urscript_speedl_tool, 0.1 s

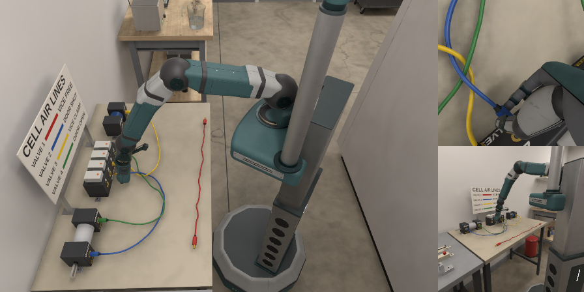R -402 1056 763, -42 72 55, 2 62 -79, 3, tips 16 36 124, 16 62 125, 7 45 63. Base. Camera 1107, 1 75 66, 100 -1 0

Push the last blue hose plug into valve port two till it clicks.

speedl(in_tool([0.000, 0.000, 0.000, 0.00, 0.00, 0.00]), a=5)
rq_move(254)
set_thumb([0.000, 0.000, 0.000])
set_index([0.000, 0.000, 0.000])
set_middle([0.000, 0.000, 0.000])
set_base([0.000, 0.000, 0.00])
